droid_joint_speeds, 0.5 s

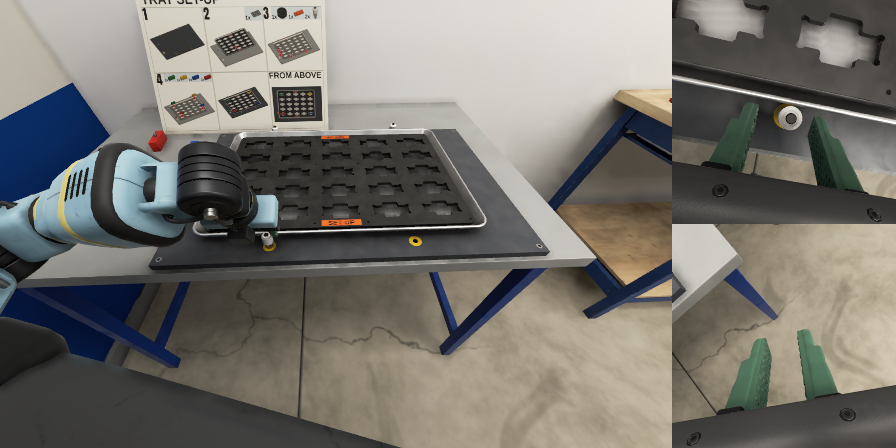R joints 25 73 25 125 -111 96 37, 437 -489 140, 48 -12 -87, -22 -98 1, 24. L joints 94 51 -66 129 -123 101 83, 478 236 58, 41 10 -91, 25 -97 0, 45. Torso joints 403. Base. Camera 193 17 432, 66 15 -73, 22 -98 0

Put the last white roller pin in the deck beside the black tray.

[0.00, 0.00, 0.00, 0.00, 0.00, 0.00, -0.01, 0.78, -0.03, 0.65, 0.19, -0.02, 0.26, -0.40, -0.63, 0.60, 0.001, 0.000, 0.000, 0.000]
